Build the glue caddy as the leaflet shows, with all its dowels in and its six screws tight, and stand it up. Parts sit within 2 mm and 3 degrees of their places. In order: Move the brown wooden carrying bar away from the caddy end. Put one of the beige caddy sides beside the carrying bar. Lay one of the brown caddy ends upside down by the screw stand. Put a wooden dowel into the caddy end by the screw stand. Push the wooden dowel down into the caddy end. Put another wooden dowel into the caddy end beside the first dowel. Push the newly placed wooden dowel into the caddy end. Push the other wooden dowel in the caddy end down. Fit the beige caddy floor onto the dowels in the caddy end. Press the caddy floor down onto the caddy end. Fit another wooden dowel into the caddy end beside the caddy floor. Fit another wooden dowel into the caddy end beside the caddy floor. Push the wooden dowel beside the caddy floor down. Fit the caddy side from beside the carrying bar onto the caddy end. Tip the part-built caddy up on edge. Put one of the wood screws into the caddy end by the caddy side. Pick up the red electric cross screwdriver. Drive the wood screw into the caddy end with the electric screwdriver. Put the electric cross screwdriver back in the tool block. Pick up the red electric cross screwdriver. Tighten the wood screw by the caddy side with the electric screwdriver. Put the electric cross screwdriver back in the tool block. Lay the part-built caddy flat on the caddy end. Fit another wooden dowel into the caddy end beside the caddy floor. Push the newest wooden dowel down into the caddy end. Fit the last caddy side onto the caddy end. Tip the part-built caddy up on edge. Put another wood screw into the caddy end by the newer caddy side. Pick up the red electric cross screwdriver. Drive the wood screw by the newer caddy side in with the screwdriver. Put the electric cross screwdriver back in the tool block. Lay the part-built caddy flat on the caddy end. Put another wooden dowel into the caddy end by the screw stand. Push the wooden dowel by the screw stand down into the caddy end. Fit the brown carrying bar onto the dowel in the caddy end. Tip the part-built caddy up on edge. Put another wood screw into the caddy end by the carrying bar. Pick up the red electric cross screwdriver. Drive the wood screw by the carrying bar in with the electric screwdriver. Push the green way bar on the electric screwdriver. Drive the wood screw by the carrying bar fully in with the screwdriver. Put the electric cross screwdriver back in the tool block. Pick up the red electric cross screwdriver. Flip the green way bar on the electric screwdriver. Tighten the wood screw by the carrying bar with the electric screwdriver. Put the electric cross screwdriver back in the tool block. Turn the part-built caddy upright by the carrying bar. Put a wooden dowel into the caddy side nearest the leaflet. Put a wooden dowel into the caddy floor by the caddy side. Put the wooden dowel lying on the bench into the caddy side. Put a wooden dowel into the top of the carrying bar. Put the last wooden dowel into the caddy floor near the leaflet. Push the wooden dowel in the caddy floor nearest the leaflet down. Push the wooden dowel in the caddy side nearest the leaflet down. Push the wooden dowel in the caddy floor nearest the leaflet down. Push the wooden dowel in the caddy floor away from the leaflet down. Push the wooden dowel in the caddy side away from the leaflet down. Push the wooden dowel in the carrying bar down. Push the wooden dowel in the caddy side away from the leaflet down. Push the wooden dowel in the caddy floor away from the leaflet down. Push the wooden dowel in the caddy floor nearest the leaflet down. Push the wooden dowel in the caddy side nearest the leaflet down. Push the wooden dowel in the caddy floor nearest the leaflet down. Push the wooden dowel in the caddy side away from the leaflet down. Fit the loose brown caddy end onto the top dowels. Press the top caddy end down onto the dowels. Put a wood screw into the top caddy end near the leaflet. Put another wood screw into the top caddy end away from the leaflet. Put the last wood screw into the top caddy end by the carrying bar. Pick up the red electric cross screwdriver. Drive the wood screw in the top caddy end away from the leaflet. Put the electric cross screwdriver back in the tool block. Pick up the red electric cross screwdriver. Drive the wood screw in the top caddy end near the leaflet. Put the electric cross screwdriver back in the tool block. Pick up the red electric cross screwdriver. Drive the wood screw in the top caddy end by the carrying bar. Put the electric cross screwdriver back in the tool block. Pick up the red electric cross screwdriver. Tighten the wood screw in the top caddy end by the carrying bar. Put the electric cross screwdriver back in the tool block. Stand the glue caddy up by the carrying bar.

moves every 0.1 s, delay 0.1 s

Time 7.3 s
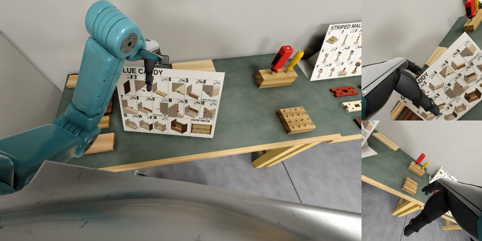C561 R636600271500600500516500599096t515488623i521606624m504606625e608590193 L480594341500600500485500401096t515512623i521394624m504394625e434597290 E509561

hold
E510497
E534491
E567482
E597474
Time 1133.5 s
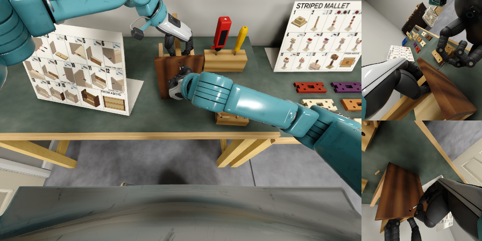C562 R502590341487513598444581482000t518535607i519550607m507544567e586580286 L502591361499600509400500492011t516468624i523442625m505442625e431532306 E500562

R499499503500501500500
R499499504
R499500504
R499500503
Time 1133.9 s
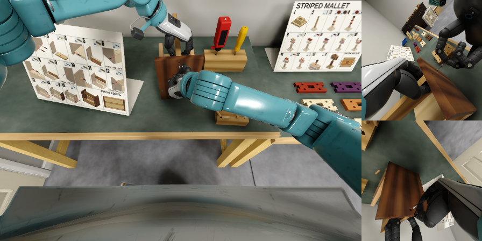C562 R502590343488513598444581482000t518535607i519550607m507544567e585579287 L502591361499600509400500492011t516468624i523442625m505442625e431532306 E500562

R499500503501500500500
R499500504
R499500504500501500500
R499500503
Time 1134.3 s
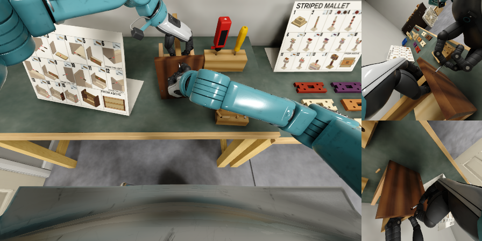C562 R501590344488512599444581483000t518535607i519550607m507544567e584579287 L502591361499600509400500492011t516468624i523442625m505442625e431532306 E500562

hold
R499500501
hold
hold
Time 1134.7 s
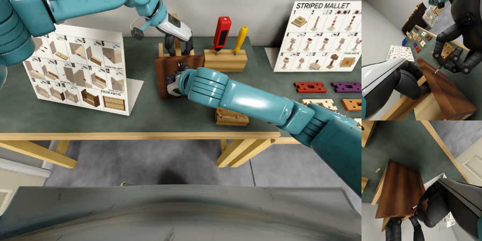C562 R501590345489513599444581483000t518535607i519550607m507544567e584579288 L502591361499600509400500492011t516468624i523442625m505442625e431532306 E500562

hold
R501501500
R501501501
R501501502
R500501503
R500501503
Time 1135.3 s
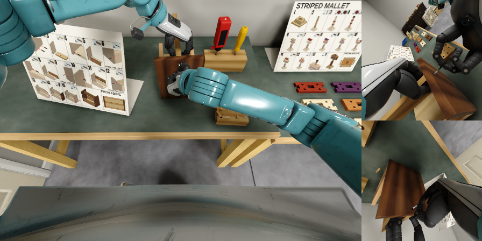C562 R501590345489513599444581483000t518535607i519550607m507544567e584579288 L502591361499600509400500492011t516468624i523442625m505442625e431532306 E500562

R500501503
R500500503
R500500504
R500500504
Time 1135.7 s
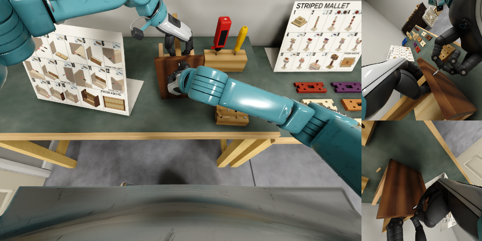C562 R501590346489513599444581483000t518535607i519550607m507544567e584579288 L503591361499600509400500492011t516468624i523442625m505442625e431532306 E500562

R500500504
R500500503
R500500503
hold
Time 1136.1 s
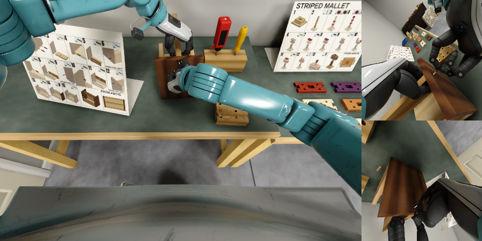C562 R501590348489513599444581483000t518535607i519550607m507544567e584578288 L503591361499600509400500492011t516468624i523442625m505442625e431532306 E500562

hold
hold
R500500501
R500500502
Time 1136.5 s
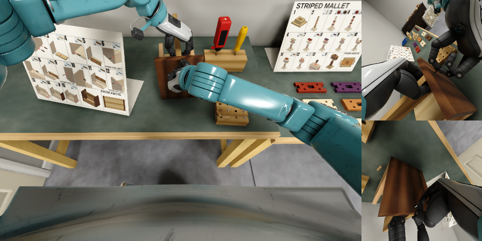C562 R501590348489513599444581483000t518535607i519550607m507544567e584578288 L503591361499600509400500493011t516468624i523442625m505442625e431532306 E500562

R499499502
R499499502
R499500503
R499500503
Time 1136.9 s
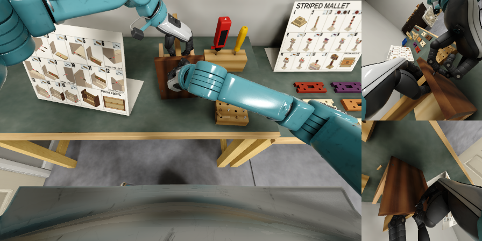C562 R501590349489513599444581483000t518536607i519550607m507544567e584578289 L503591361499600509400500493011t517468624i523442625m505442625e431532306 E500562

R499500502
R499500502
R500500502
R500500502
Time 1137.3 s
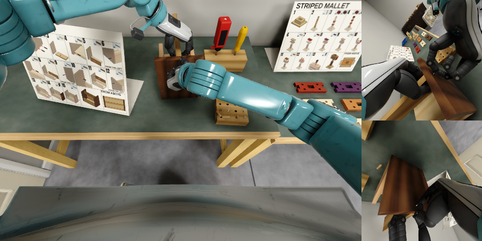C562 R501590350489513599444581483000t518536606i519550607m507544567e583578289 L503591361499600509400500493011t517468624i523442625m505442625e431532306 E500562

hold
hold
hold
R500501500t500501500i500499500
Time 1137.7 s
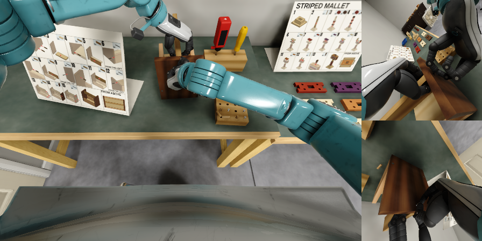C562 R501590350489513599444581483000t518536606i520550607m507544567e583577289 L503591361499600509400500493011t517468624i523442625m505442625e431532306 E500562

Rt500499500i500501500
R501500500t500498500
Rt500497500i500502500
R500500500t500497500i499503500
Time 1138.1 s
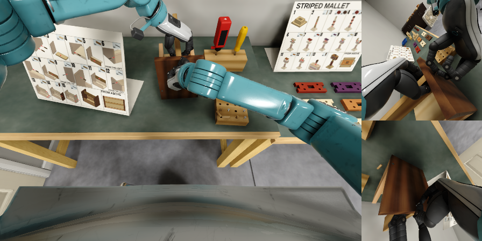C562 R501590350489513599444581483000t518535606i519551607m507544568e583578289 L503591361499600509400500493011t517468624i523442625m505442625e431532306 E500562

Rt500495500i499508500m500500501
Rt499491501i498514500m500499503
Rt499493501m500500505
Rt499498500
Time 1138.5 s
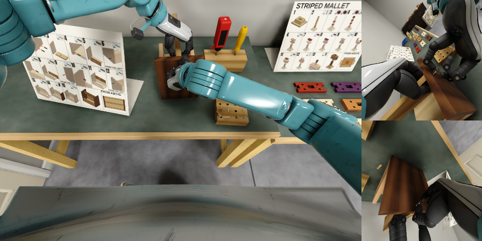C562 R501590350489513599444581483010t518527607i518562607m507543570e583578289 L503591361499600509400500493011t517468624i523442625m505442625e431532306 E500562

Rt500502499m500500503
hold
hold
hold
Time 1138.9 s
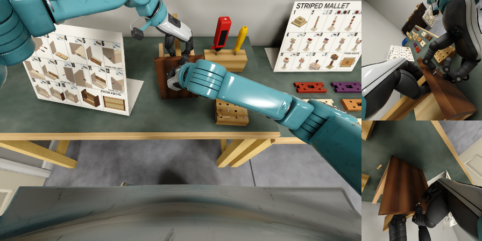C562 R501590350489513599444581483011t517528606i517566607m507543573e583578289 L503591361499600509400500493011t517468624i523442625m505442625e431532306 E500562

Rm500500501
hold
hold
R500500493
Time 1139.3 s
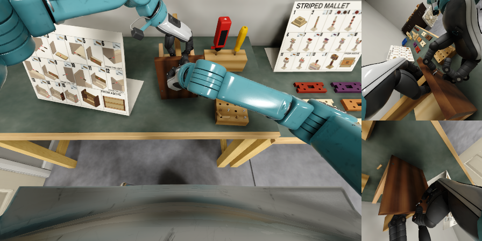C562 R501590350489513599444581483011t517528606i517566607m507543574e583578289 L503591361499600509400500493011t517468624i523442625m505442625e431532306 E500562

R501500485
R504499480499503502500
R508496478497507505500
R512494479495510508500
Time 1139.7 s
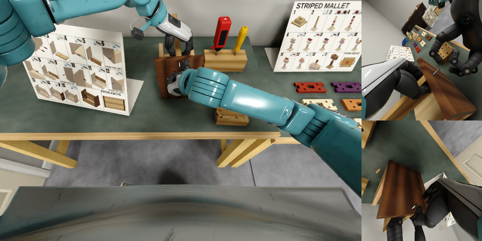C562 R502589343492514599441579484011t517528606i517566607m507543574e584579287 L503591361499600509400500493011t517468624i523442625m505442625e431532306 E500562

R514494481494512510500
R516493484494512510500
R516493485494512509500
R510495491497508506500
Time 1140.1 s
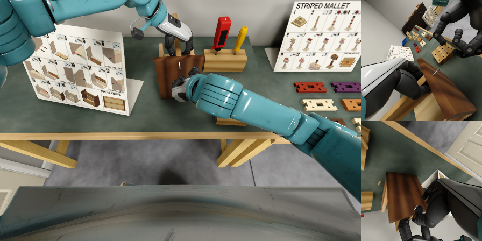C562 R510587334507523597427568489011t517528606i517566607m507543574e586584282 L503591361499600509400500493011t517468624i523442625m505442625e431532306 E500562

R503498497
hold
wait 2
R506497494497505504500
R512493488494510508500
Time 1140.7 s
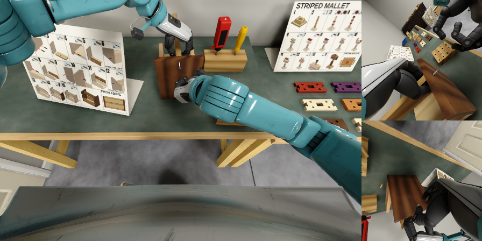C562 R511586333510524596425566491011t517528606i517566607m507543574e586585281 L503591361499600509400500493011t517468624i523442625m505442625e431532306 E500562

R515492485494512510500e497510493
R516492485494512511500e497511492 Le500497500
R516492485494513510500e497509492
R515492487494513510500
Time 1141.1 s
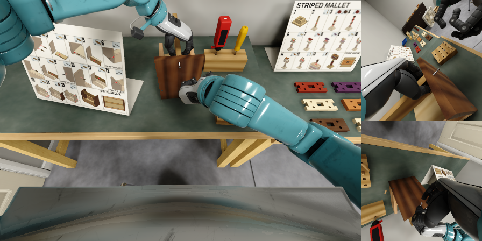C562 R517581326522536591415553499011t517528606i517566607m507543574e584587277 L502589360499600509400500493011t517468624i523442625m505442625e430529306 E500562

R514493494494513510500
R515494502494513510500
R514494509494512510500
R512495513494512510500
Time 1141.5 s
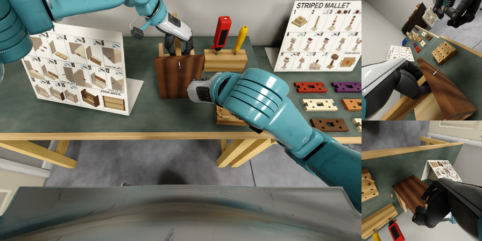C562 R524580324531546583410542510011t517528606i517566607m507543574e584590276 L503590361499600509400500492011t517468624i523442625m505442625e431530306 E500562

R512495514494512510500
R514495514494513510500
R515495515494513510500
R515495515494512510500
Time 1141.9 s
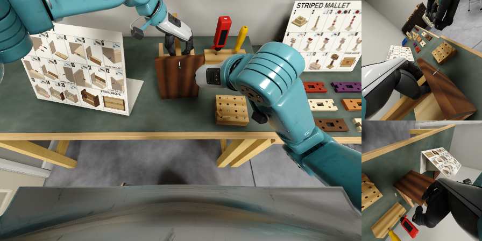C562 R530578329537559572407529524011t517528606i517566607m507543574e583590277 L503590361499600509400500492011t516468624i523442625m505442625e431530306 E500562

R514494515494512510500
R513494515494512510500
R513494515494512510500
R514495515494512510500
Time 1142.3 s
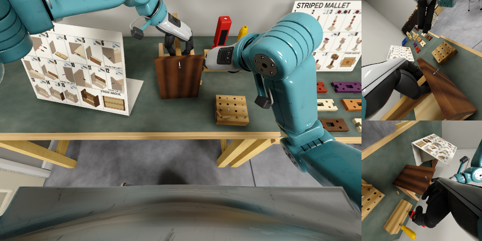C562 R537576336539572557410517540011t517528606i517566607m507543574e580589279 L502590361499600509400500492011t516468624i523442625m505442625e431530306 E500562

R515495514494513510500
R515495514494513510500
R514495514494512510500e500494507
R514496514494512510500e506492508
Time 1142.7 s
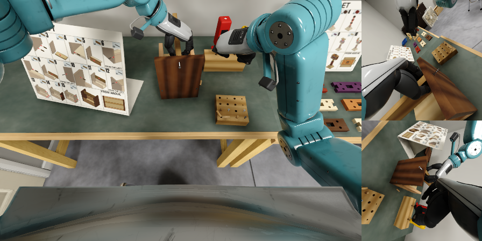C562 R543575341537582544416509554011t517528606i517566607m507543574e579587281 L503590361499600509400500493011t516468624i523442625m505442625e431530306 E500562

R514497514494512510500e505492507
R513497516495512510500e501493507
R509498520495512510500e500491509
R505499525494512510500e501487512
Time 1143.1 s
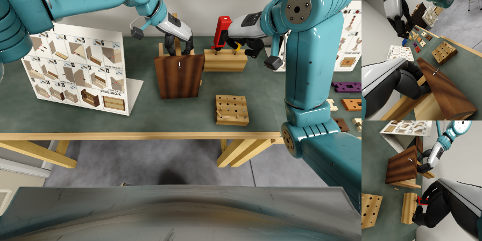C562 R549573347529591529428501569011t517528606i517566607m507543574e580583285 L502590361499600509400500492011t516468624i523442625m505442625e431530306 E500562

R503498529494512509500e498484514 Li497527486m500520488
R502497531494513509500e497483515
R501496531495513510500e499482515
R501497531495512510500e497482514
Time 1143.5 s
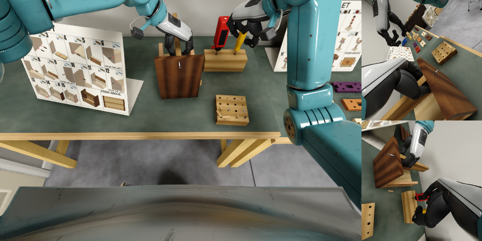C562 R550573358521596516440500580011t517528606i517566607m507543574e579577290 L502590361499600509400500493011t516468624i521442625m505442625e431530306 E500562

R501498531495512510500e497481513
R500498529495512510500e499480512
R500499524496510509500e502482510
R500500519497508507500e503485508
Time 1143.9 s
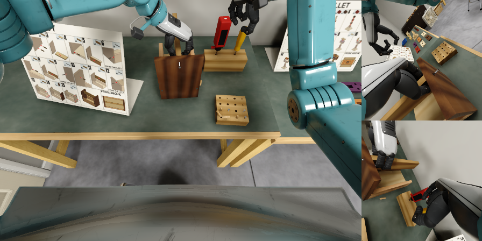C562 R549572371507600504458500591011t517528606i517566607m507543574e579567297 L503590361499600509400500493011t516468624i521442625m505442625e431530306 E500562

R500500514498505505500e501489506
R500500510499504503500
hold
hold
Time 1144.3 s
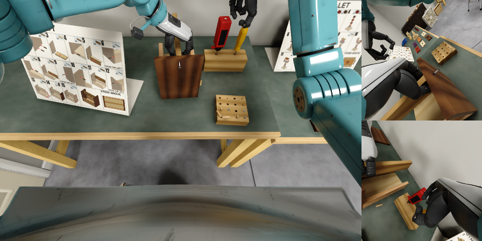C562 R549572376500600500465500594011t517528606i517566607m507543574e579563299 L503590361499600509400500493011t516468624i521442625m505442625e431530306 E500562

hold
Rt500499502i500501503
Rt501493509i499509511m499501511
Rt501479517i500524517m498510532
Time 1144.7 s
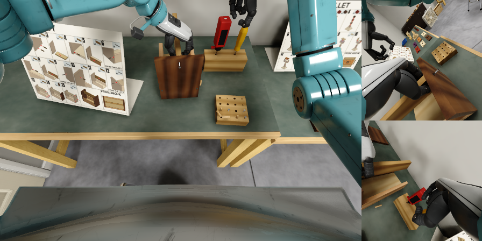C562 R549572376500600501465500594015t518526609i517569612m506543577e579564299 L503590361499600509400500493011t516468624i521442625m505442625e431530306 E500562

R500500501t500468515i502531513m498539546
Rt498469507i504525505m498560537
Ri504512500m500545517
Rt498491499i503506499m500525502
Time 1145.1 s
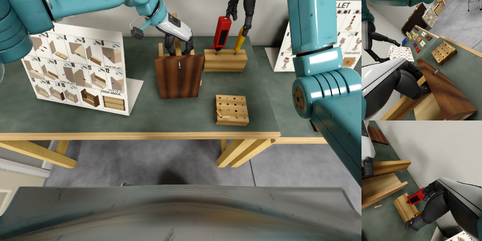C562 R549572377500600500465500594087t517493624i519601625m504589625e579563299 L503590361499600509400500493011t516468624i521442625m505442625e431530306 E500562

Rm500511499
Rm500507500
Ri500501500
hold
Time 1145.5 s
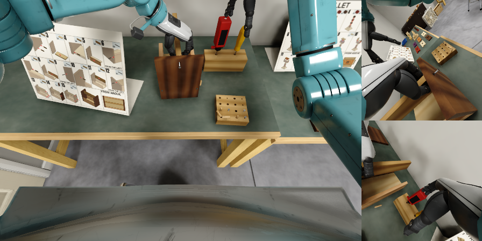C562 R549572377500600501465500594096t516488623i521605624m504606625e579563299 L503590361499600509400500493011t516468624i521442625m505442625e431530306 E500562

hold
hold
hold
hold
hold
